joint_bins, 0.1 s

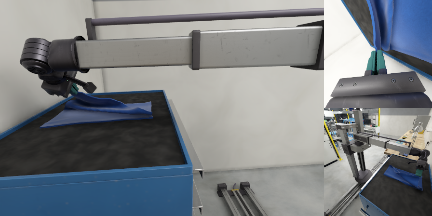R joints 6 232 230 -54 -83 11, 915 -236 1050, 4 -82 -58, 24 57 -79, 2. Torso joints 686. Base. Camera 651 382 1156, -5 -96 -29, -100 6 -4

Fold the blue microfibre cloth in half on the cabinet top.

125 128 128 133 131 128 0 128 128 128 128
